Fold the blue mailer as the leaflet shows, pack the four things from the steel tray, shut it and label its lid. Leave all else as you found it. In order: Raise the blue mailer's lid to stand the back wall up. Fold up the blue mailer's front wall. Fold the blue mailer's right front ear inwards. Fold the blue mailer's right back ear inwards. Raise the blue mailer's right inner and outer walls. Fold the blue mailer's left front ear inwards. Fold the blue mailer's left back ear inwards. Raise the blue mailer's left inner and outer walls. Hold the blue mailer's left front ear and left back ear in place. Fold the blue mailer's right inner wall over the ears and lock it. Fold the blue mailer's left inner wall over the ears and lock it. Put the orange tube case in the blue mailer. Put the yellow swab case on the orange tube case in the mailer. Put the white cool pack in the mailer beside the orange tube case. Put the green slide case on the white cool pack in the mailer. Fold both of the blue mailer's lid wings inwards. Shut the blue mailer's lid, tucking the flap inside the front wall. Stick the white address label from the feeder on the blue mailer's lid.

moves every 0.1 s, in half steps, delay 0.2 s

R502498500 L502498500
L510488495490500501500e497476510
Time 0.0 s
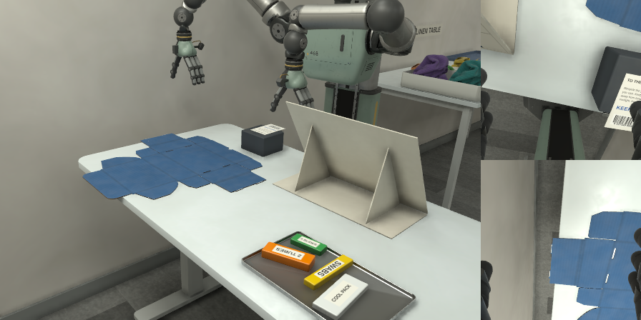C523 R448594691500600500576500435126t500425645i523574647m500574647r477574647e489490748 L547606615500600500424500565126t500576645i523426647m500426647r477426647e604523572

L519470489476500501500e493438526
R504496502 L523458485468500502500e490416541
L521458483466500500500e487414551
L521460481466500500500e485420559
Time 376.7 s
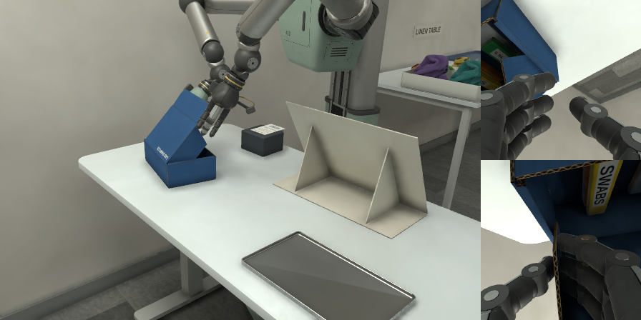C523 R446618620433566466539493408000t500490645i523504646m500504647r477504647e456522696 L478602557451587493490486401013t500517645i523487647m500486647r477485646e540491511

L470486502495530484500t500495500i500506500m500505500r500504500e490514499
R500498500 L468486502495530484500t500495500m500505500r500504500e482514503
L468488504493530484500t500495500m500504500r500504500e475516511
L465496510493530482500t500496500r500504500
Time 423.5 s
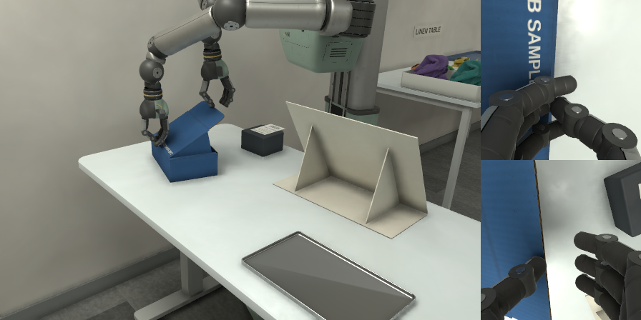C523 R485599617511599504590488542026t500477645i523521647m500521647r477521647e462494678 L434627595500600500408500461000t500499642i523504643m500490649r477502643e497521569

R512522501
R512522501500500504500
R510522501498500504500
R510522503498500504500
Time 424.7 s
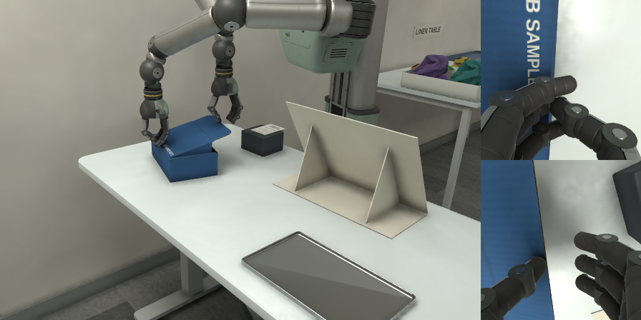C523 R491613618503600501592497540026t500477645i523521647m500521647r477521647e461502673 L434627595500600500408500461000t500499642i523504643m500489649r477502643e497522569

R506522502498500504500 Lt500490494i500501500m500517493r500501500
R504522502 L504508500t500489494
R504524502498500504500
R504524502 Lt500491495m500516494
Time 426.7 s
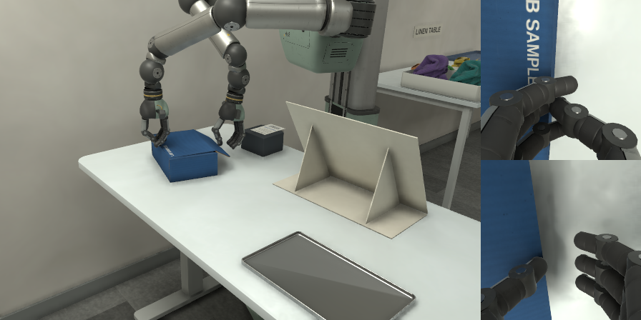C523 R492636619483598492590519540025t500478645i523521647m500521647r477521647e461519663 L434627595500600500408500461000t500498641i523505642m500489649r477503642e497522569

Lt500490494m500517493
Lt500492496i500499501m500516494r500499501
Lt500493496m500515494
Rt500498501 Lr500498501
Lt500495497i500498501m500514495r500498501
Lt500494497
Lt500493496i500499500m500515494r500499500
Rt500497501 Lt500491496i500501500r500501500
Lt500491495i500501499m500516493r500501499
hold
Lt500494496i500499500m500514494r500499500
Lt500491495i500500501m500516494r500501500
Lt500489494i500501500m500517493
Lt500487493i500503499m500518493r500503499
Lt500491496i500500499m500516494r500500499
Lt500494497i500498500m500515494r500498500
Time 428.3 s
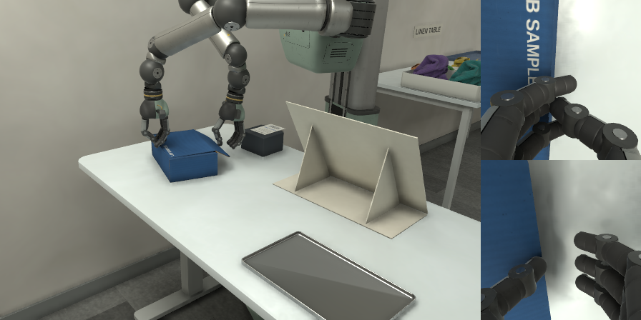C523 R492636619483598492590519540026t500478645i523521647m500521647r477521647e461519663 L434627595500600500408500461000t500498641i523505643m500489649r477503643e497522569

L506510500t500496499i500497502m500514495r500496502
Lt500493496i500499501m500515494r500499501
L506508500t500491495i500501500m500516494
Lt500495497i500499500m500513495r500499500
Lt500495497i500499500r500499500
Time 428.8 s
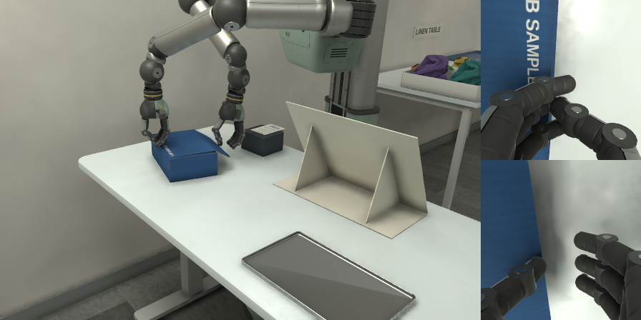C523 R492636619483598492590519540026t500477645i523521647m500521647r477521647e461519663 L434627595500600500408500461000t500499641i523504643m500489649r477502643e497522569

L506510500t500494497i500499500m500514494
Lt500490494i500502499m500516493r500502499
Rt500497500 L504508500t500488493i500503498m500517493r500503499
hold
Lt500488493i500502499m500518493r500503499
L506510500t500489494m500517493r500501500
Lt500491495i500500501
R496504498500502504500 L506508500t500492496i500499501m500516494r500498501
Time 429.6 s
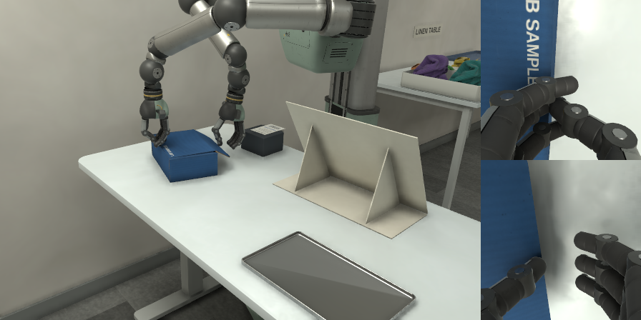C523 R492636619483598492590519540026t500477645i523521647m500521647r477521647e461519663 L434627595500600500408500461000t500498641i523506642m500489649r477504642e497522569

R492510496498502508500 Lt500493496i500498501m500515494
R488514497496500508500 Lt500494497r500498501
R488514497496500508500t500497502 L506510500
R488514495496502508500t500496502 Lt500492496
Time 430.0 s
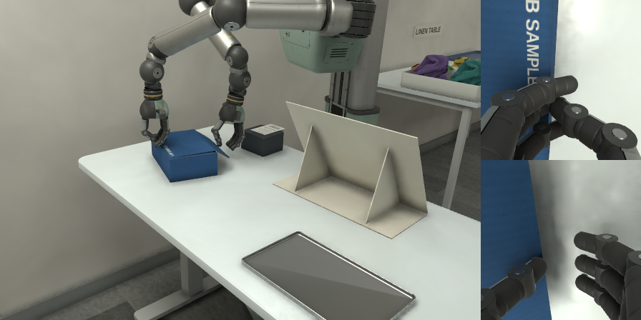C523 R491637619479597491589523539025t500478644i523521647m500521647r477521647e461520661 L434627595500600500408500461000t500498641i523505643m500489649r477503643e497522569

R490512493497502510500 Lm500516494r500500499
R488510493497500512500t500495502
R486510493495500512500t500494502 Li500501500
R484506493495502512500 Lt500490494i500502499m500517493r500501500
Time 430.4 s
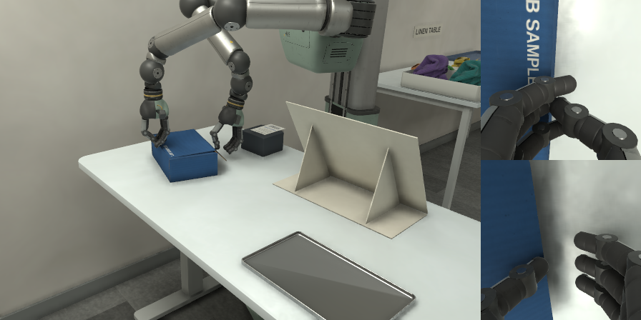C523 R489640618473595488588530538024t500479644i523521647m500521647r477521647e462523659 L434627595500600500408500461000t500499641i523504643m500490649r477502643e497522569

R484502493495500514500t500492503e504516492
R488500495497500510500 Li500501499m500516493
Rt500491503
R496498498498500502500t500491502
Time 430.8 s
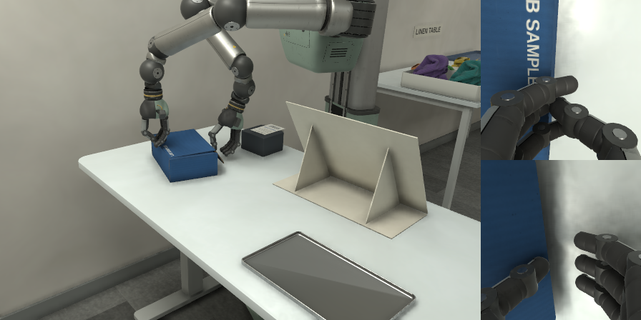C523 R486641617464592485585539537024t500480645i523521647m500521647r477521647e463525656 L434627595500600500408500461000t500498641i523505642m500490649r477503643e497522569

R496498498 Lt500490494m500517493
Rt500491502
Rt500491502 Lt500489494
Rt500490502 Lr500501500
hold
Lt500490494
Lt500491495m500516493r500499500
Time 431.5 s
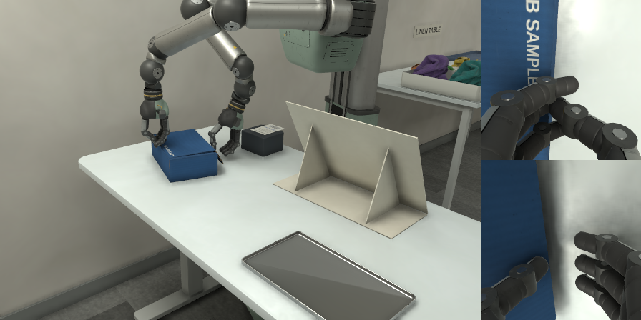C523 R486641617464592484584540537025t500479645i523521647m500521647r477521647e463526655 L434627595500600500408500461000t500498641i523506642m500490648r477503643e497522569

Rt500490501
Lr500499500
Lt500490494m500517493r500500499
Lt500489494i500501500m500518493r500501499
hold
Rt500491502 Lt500488493r500501500
Lt500490494
Lt500491495i500499500m500517493r500499501
Lt500492496i500498501m500516494
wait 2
Lt500493496r500499501
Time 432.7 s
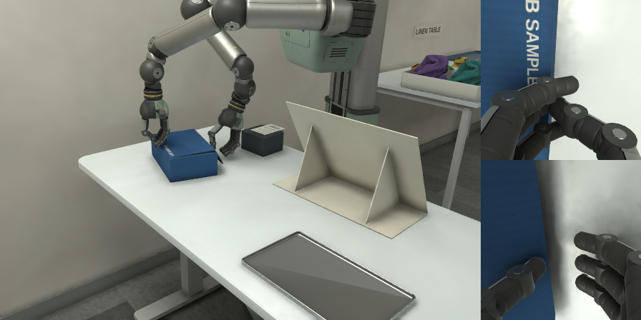C523 R486641617464592484584540537027t500477644i523521647m500521647r477521647e463526655 L434627595500600500408500461000t500498641i523505643m500489649r477503643e497522569

Rt500492503 Lm500515494
Li500499500
Lr500499500
Lt500492496m500515494
Lt500491495i500501500m500516494r500501499
Rt500493501 Lt500490494m500517493
Li500502499
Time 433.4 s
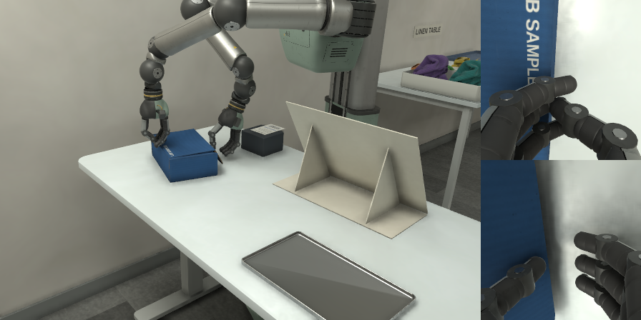C523 R486641617464592484584540537027t500477645i523521647m500521647r477521647e463526655 L434627595500600500408500461000t500499641i523504643m500489648r477502643e497522569

Lt500490495i500501500
Rt500494501 Lt500490495
hold
Lt500492496i500499500m500515494r500499500
Lt500494497i500498501r500499501
hold
Lt500492496i500499500
Lt500493496
Rt500494502
Lt500492496
Rt500495501 Lt500491495i500501500m500516494r500501499
hold
Rt500495501
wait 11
Rt500495502
hold
hold
hold
hold
Rt500495501
hold
hold
R496498496500502502500
R494496494498502504500
R492494492498500506500
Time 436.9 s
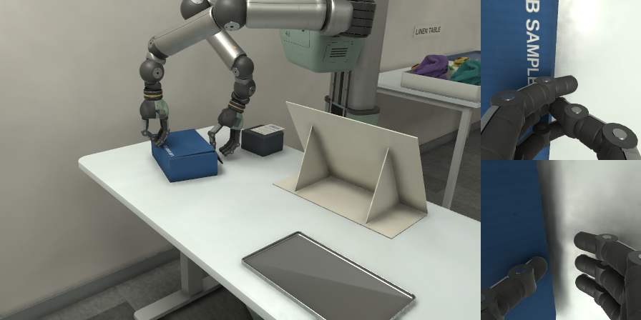C523 R486641617463592484584540536025t500478645i523521647m500521647r477521647e463526655 L434627595500600500408500461000t500499641i523505643m500490649r477503643e497522569

R490492493498500508500
R490490493496500506500
R490490495498500504500
R490490495t500492502
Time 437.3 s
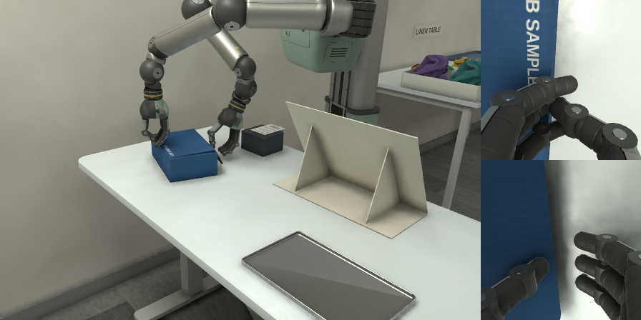C523 R485640616460590483582544536024t500480644i523521647m500521647r477521647e464526653 L434627595500600500408500461000t500499641i523505643m500490649r477503643e497522569

R490488495
R490488495498502502500t500491502
R492488494
R492490496500500502500t500490502
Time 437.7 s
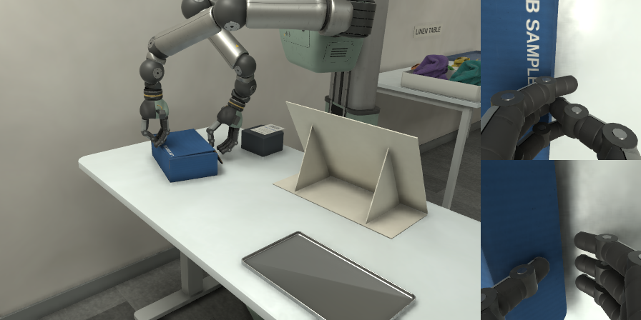C523 R484638615459589482582545535023t500480644i523521647m500521647r477521647e464525653 L434627595500600500408500461000t500499641i523505643m500490649r477503643e497522569

R492490496
R492488496t500490503
R492488496t500490503
R494486496t500490503
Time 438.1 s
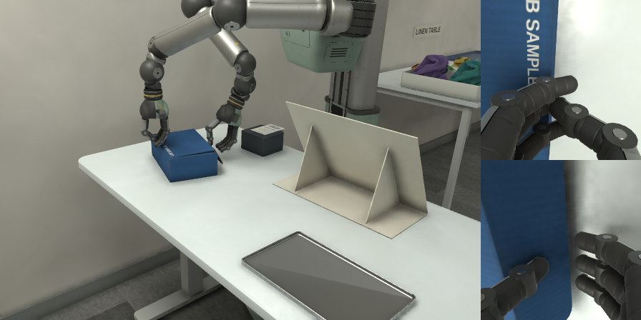C523 R483636615458589482582545535024t500479644i523521647m500521647r477521647e464523653 L434627595500600500408500461000t500499641i523505643m500490649r477503643e497522569

R492486496
R492486496t500490502
R492488496
R490488497t500491502
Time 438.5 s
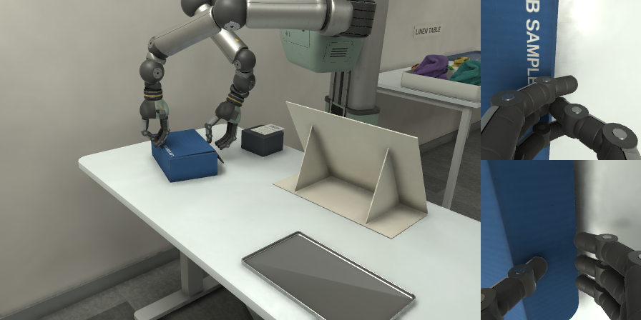C523 R482633615458589482582546535025t500478645i523521647m500521647r477521647e464521654 L434627595500600500408500461000t500499641i523505643m500490649r477503643e497522569

R490490497
R492490498
R494488496
R494490496t500493501
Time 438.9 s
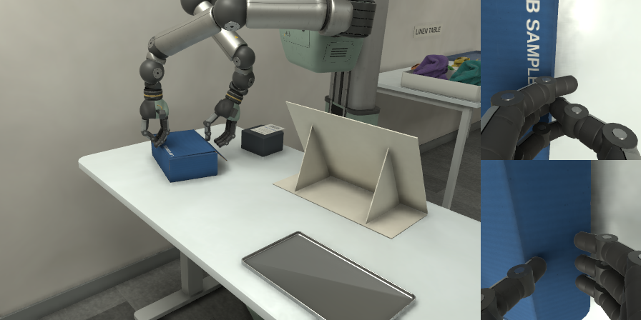C523 R481631614458589482582546535026t500477645i523521647m500521647r477521647e463519655 L434627595500600500408500461000t500499641i523505643m500490649r477503643e497522569

Rt500497501 L506508500
R498496498t500500501
Rt500501500
hold
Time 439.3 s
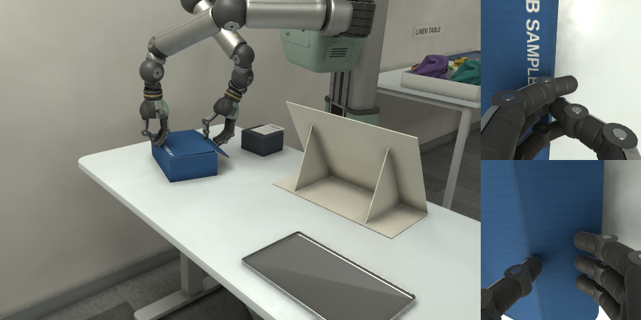C523 R480630614458589482582546535030t500473646i523521647m500521647r477521647e463518656 L434627595500600500408500461000t500499641i523505643m500490649r477503643e497522569

Rt500501499
hold
Rt500501499
Rt500502500
hold
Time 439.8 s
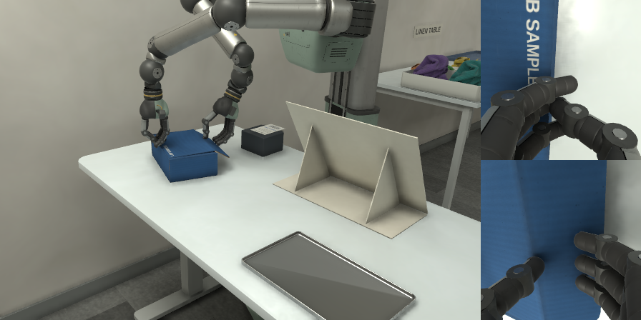C523 R480630614458589482582546535028t500475645i523521647m500521647r477521647e463517656 L434627595500600500408500461000t500499641i523505643m500490649r477503643e497522569

Rt500502500
Lt500492496
Rt500502499
hold
Rt500503499
Li500499500
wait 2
Rt500504499 Lt500491495i500501500
Lm500516493
hold
Li500500499
Rt500505499 Lt500492496i500499500m500516494
Li500499500
Lt500490494i500501500m500517493r500501500
Lt500490495i500501500
Lm500516493
Rt500505498 Lt500492496i500499500m500516494r500499500
Lt500494497i500498501m500514494r500498501
Rt500506498 Lt500495497i500497501r500497501
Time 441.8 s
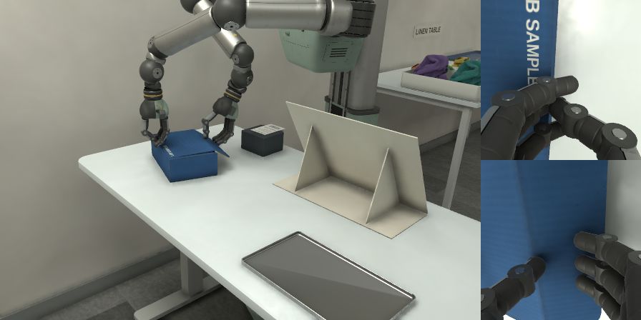C523 R480629614458589482582546535027t500476645i523521647m500521647r477521647e463517656 L434627594500600500408500461000t500498641i523505642m500489649r477504643e497521569

Rt500502500 Lt500493497i500499501m500515494r500499501
Rt500498501 Lt500492496i500501500m500516494r500501500
Lt500490494i500502499m500516493r500502499
Rt500497501 Lt500493497i500500499m500514495r500500499
Rt500497501 Lt500494497i500499500r500499500
Rt500497501 Lt500492496i500499500m500516494r500499500
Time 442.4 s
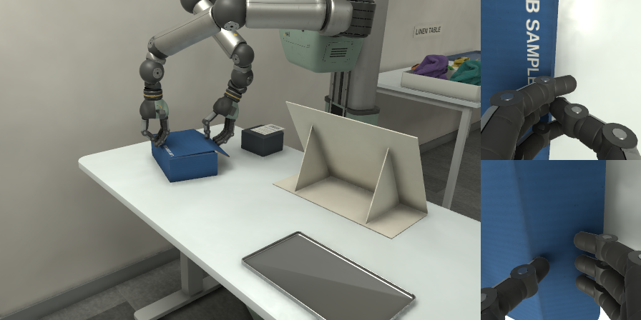C523 R480629614458589482582546535024t500479645i523521647m500521647r477521647e463517656 L434627595500600500408500461000t500499641i523504643m500490649r477502643e497521569

Rt500497501 Lt500490495i500501500m500516493r500501500
Rt500496501
Lt500491495i500501500r500501500
Lt500494497i500499501m500514494r500499501
Rt500496501 Lt500495498i500498501r500498501
Lt500496498i500498501m500514495r500498501
Lm500513495
hold
Lt500493497m500514495
Lt500493496i500501499m500515494r500500499
hold
Lm500514494
Lt500489494i500502499m500517493r500502499
Rt500496501 Lt500487493i500503499m500518492r500503499
hold
Lt500491495i500501500m500516493r500501500
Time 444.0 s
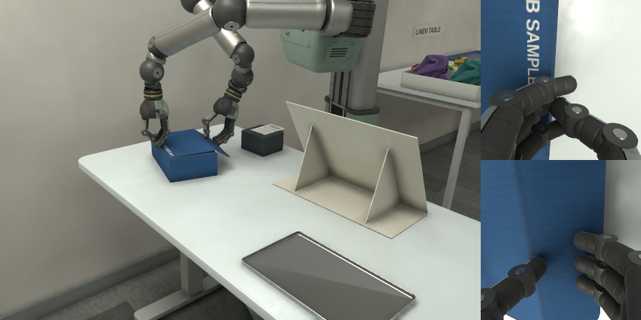C523 R480629614458589482582546535026t500477645i523521647m500521647r477521647e463517656 L434627595500600500408500461000t500498641i523504642m500490649r477502643e497522569

Lt500495497i500497501m500515494r500498501
Lt500496498i500496502m500514495r500497502
Rt500497501 Lt500494497i500497501m500515494r500498501
Lt500491495i500501500m500516493r500501500
Lr500501499
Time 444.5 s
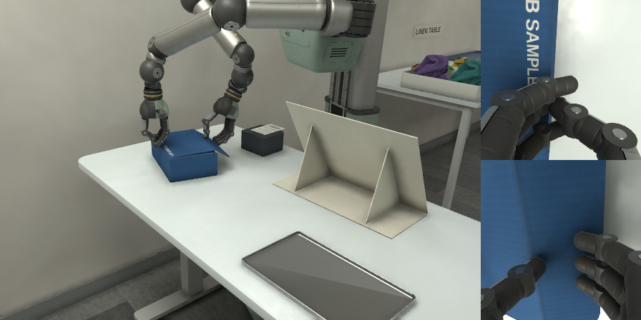C523 R480629614458589482582546535026t500477645i523521647m500521647r477521647e463517656 L434627594500600500408500461000t500499641i523504643m500490649r477503643e497522569

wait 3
Lt500491495
Rt500498501
hold
Lm500517493
Lt500490495
hold
Lt500491495m500516493
Lt500492496i500499500m500516494
Rt500498500 Lt500493496r500499501
Rt500497500i500501500m500501500r500501500 Lt500492496
Rt500493500i500504500m500504500r500505500
R500500500498500502500t500489500i500508500m500508500r500508500
R500498500498500504500t500487500i500510500m500510500r500511500 Lt500493496m500515494
R498496500498500504500t500484500i500512500m500512500r500512500
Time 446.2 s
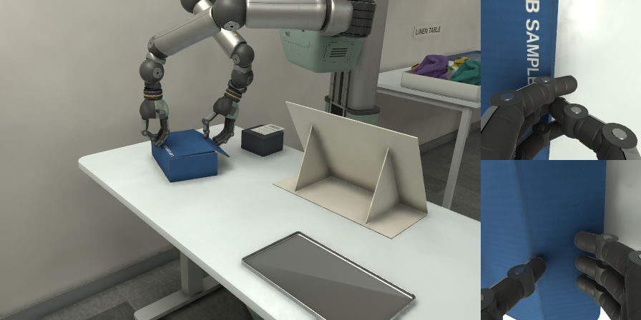C523 R480629614458589482582546535029t500476645i523522647m500522647r477522647e463517656 L434627594500600500408500461000t500498641i523504643m500489649r477502643e497522569

R496496500498500504500t500479500i500512500m500512500r500512500
R494496498498500504500t500474500i500512500m500512500r500512500 Lt500492496
R494496498498500506500t500469499i500512500m500512500r500512500 Lt500491495m500516493r500501499
R492496498t500464498i500512500m500512500r500513500 L508510502i500501500
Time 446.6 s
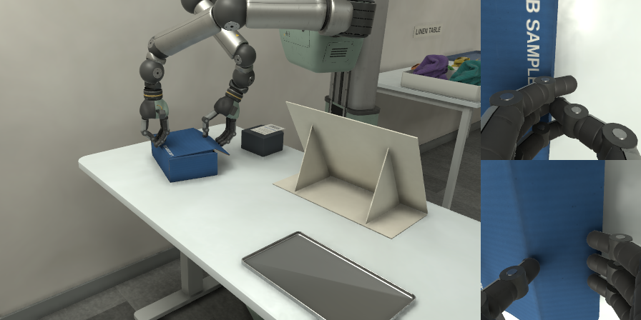C523 R480629614456588481580548535046t500470644i523534647m500534647r477534647e464518655 L434627594500600500408500461000t500499641i523504643m500490649r477502643e497522569

R500502498500500498500t500461496i500512500m500512500r500512500
R498502498t500457494i500512500m500512500r500512500 Lt500488493i500502499m500516493r500501499
Rt500457491i500512500m500512500r500512500 Lt500487493r500502500
Rt500460490i500512500m500512500r500512500 Lt500485492i500502499m500516493r500502499
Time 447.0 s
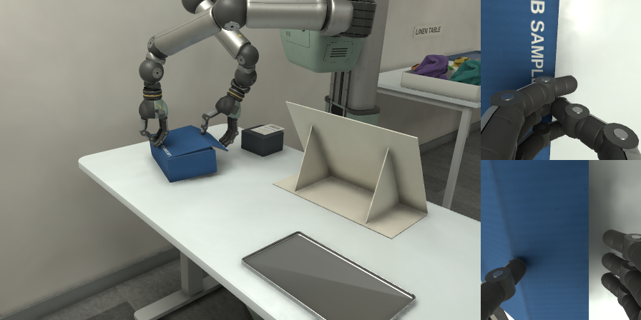C523 R482629615455587480580549535075t500455644i523548647m500548647r477549647e464518654 L433627594499600499408499460000t500499641i523505643m500491648r477503642e497522569

Rt500490499i500510500m500510500r500510500 Li500502499m500519492r500502499
Rt500509505 Lt500491495i500499500m500517493r500499500
Rt500516508 Lt500493497i500498501m500516494r500498501
Rt500514506 L506512502t500493496
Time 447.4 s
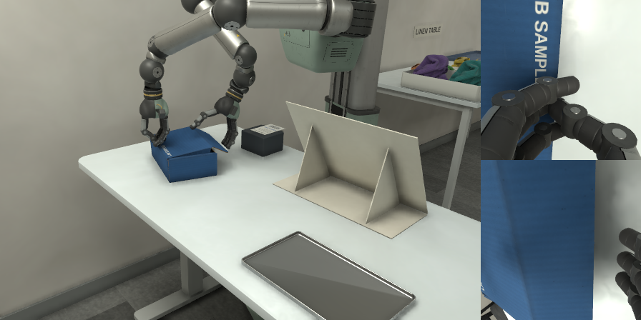C523 R480629614455587480580549534126t500415637i523562647m500562647r477562647e464518654 L434627594500600500408500461000t500497640i523507642m500489648r477505642e497521569

Lt500491495i500499500m500517493r500499500
L506510502t500493496i500499501m500516494r500499501
Lt500492495i500500501m500517493r500500501
Lt500491495i500501500r500501500
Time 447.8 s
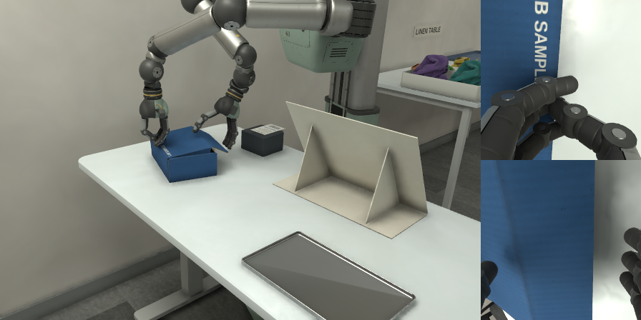C523 R480629614455587480580549534116t500431644i523565647m500565647r477565647e464518655 L434627594500600500408500461000t500497640i523505642m500489649r477503642e497521569

L506508502t500492496i500500499m500516494r500501500
Lt500493497i500499500r500499500
Li500499500r500499500
Lt500492496
Lt500493496
hold
hold
Lt500492496m500516493r500501500
Lt500491495i500501500m500517493
hold
Lt500492496i500501500m500516494
Lt500494497i500499500m500515494r500499500
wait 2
Lt500492496i500501500m500516493r500501500
Lt500491495m500517493
hold
Lt500493497i500499500m500515494r500499500
Lt500494497
hold
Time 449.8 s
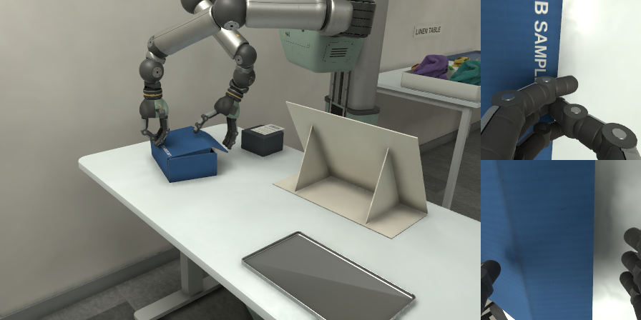C523 R480629614455587480580549535114t500433645i523565647m500565647r477565647e464518654 L434627594500600500408500461000t500498641i523504643m500489649r477503643e497521569

Lt500492496m500516494
Lt500491495i500501500m500517493r500501500
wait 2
Lt500493496i500499500m500516494r500499500
Lt500494497m500515494
Lr500499500
Lt500491495i500501500m500517493r500501500
Lt500490494i500502499m500518492r500502499
hold
Lt500492496i500501500m500517493r500501500
Lt500490495i500501500r500501500
hold
Lt500493497i500499501m500516494r500499501
Lt500496498i500497501m500514494r500497501
Lt500497499i500496502m500513495r500496502
Lt500498499
Lt500494497i500500499m500515494r500500499
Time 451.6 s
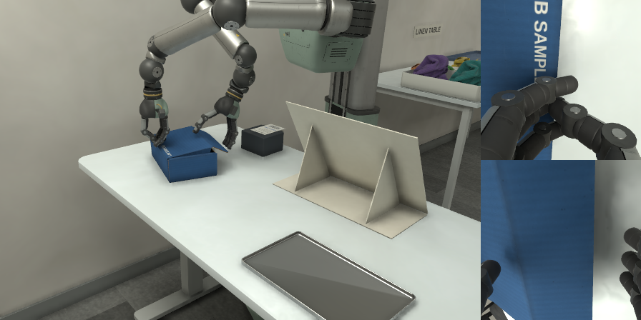C523 R480629614455587480580549535114t500433645i523565647m500565647r477565647e464518654 L434626594500600500408500461000t500498641i523504643m500489649r477503643e497521569

Li500501499r500501499
Lt500491496i500502499m500516494r500502499
R500498500500500502500 L506504502t500488494i500503499m500518493r500503499
R498498500500500504500 L506500504t500490494i500502499m500517493r500502499
R496496498498500506500 L504496502t500496498i500498501m500514494r500498501e498510498
R496496498496500506500 L502494502t500499500i500496502m500513495r500496502
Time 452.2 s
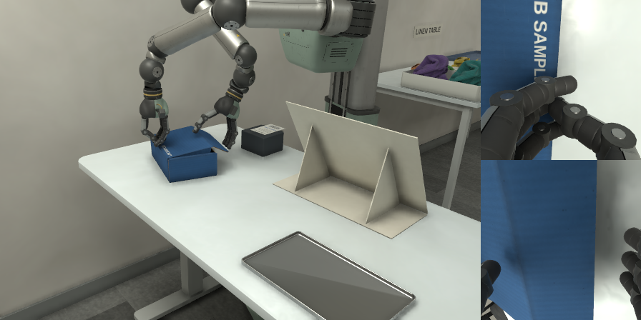C523 R480629614455587480580550535114t500433645i523565647m500565647r477565647e464518654 L434626594500600500408500461000t500497640i523505642m500489649r477503643e497521568

R498496498498500506500 L498494500t500498499i500497502m500514494r500497502
R496496498498502506500 L492496498t500497498m500515494
R494500496 Lt500497498m500514494r500499500
R490504495500500502500 Lt500498499
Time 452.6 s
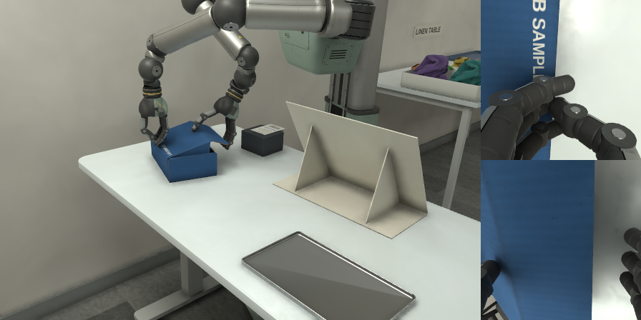C523 R479628614451584479577554534114t500433645i523565647m500565647r477565647e465518652 L433626594500600500408500461000t500498641i523502644m500488649r477501644e497522568

Lt500496498m500515494r500500499
R500502500 Lt500494497i500502499m500516493r500502499
R502500500 Lt500493496
hold
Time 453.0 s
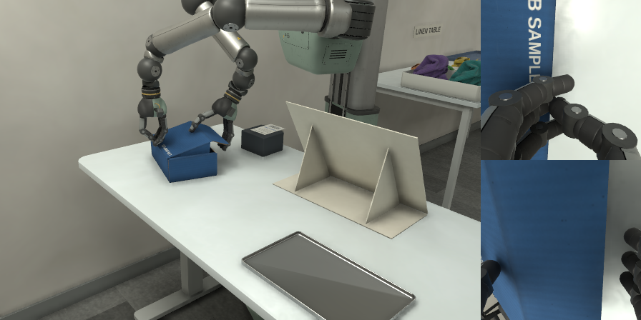C523 R477629613450584479577555533114t500433645i523565647m500565647r477565647e465519652 L433626594500600500408500461000t500498641i523502644m500489649r477500644e497522569

Lt500495497
L502500500t500495497
L502504500
L502508500t500494497
L502508500
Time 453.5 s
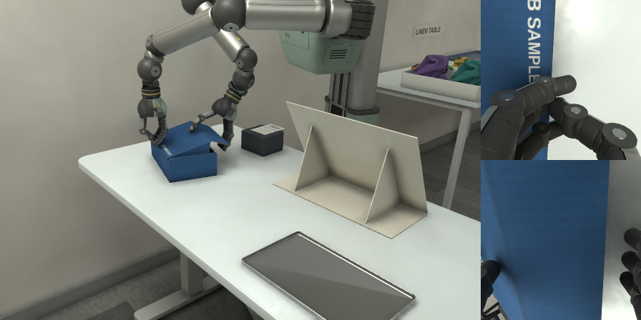C523 R477629613450584479577555533114t500433645i523565647m500565647r477565647e465519652 L433626594500600500408500461000t500497640i523504643m500489649r477502643e497522569

L504508500
L504510500
Lt500493497
hold
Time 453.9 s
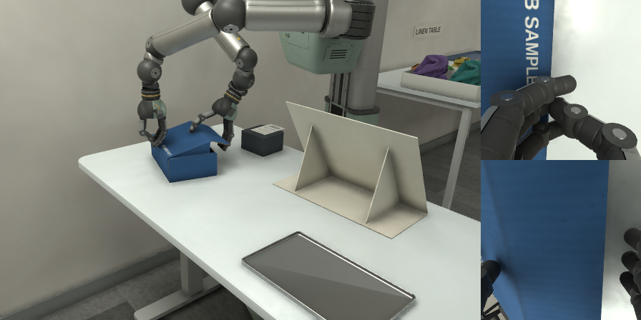C523 R477629613450584479577555533114t500433645i523565647m500565647r477565647e465519652 L432627594500600500408500461000t500498640i523504643m500489649r477502643e497523570

hold
Lt500495498i500499500m500515494r500499501
Lt500496498m500514494
L508508502
Lt500496498
L506510502t500494497m500515494r500501499
Lt500493497i500501500
